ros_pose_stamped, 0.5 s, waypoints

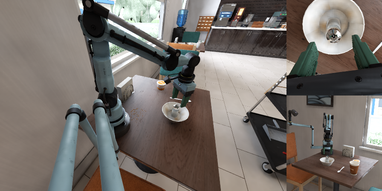R 342 -58 873, 0 0 -100, 0 100 0, 64. Camera 30 -359 1218, 27 73 -62, 94 -34 0
pose: {position: {x: 0.3421, y: -0.0576, z: 0.8732}, orientation: {x: -0.001, y: 1.000, z: 0.002, w: 0.001}}
gripper: {position: 0.0640}

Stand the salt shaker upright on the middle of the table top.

pose: {position: {x: 0.3399, y: -0.0577, z: 0.8468}, orientation: {x: 0.000, y: 1.000, z: 0.001, w: 0.001}}
